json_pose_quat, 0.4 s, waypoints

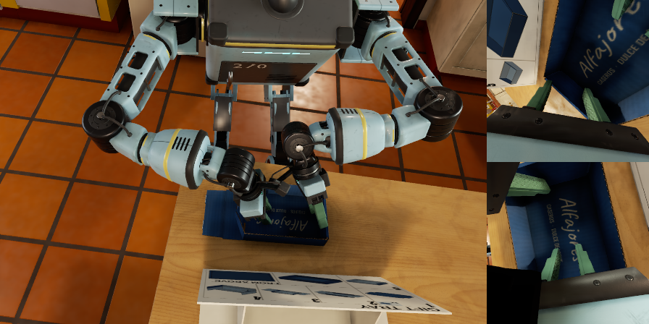R 505 -26 17, 5 43 -90, 99 -10 1, 30. L 530 96 50, 49 34 -80, -84 -5 -54, 60. Base. Camera 982 -192 942, -56 11 -82, 6 99 9
{"right": {"position": [0.505, -0.026, 0.017], "rotation": [0.146, -0.724, -0.653, -0.165], "gripper": 0.030}, "left": {"position": [0.530, 0.096, 0.050], "rotation": [0.304, -0.721, 0.618, -0.081], "gripper": 0.060}, "base": [0.000, 0.000, 0.000]}

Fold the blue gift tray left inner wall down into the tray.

{"right": {"position": [0.504, -0.026, 0.005], "rotation": [0.146, -0.725, -0.655, -0.157]}, "left": {"position": [0.530, 0.094, 0.049], "rotation": [0.281, -0.722, 0.626, -0.085]}}
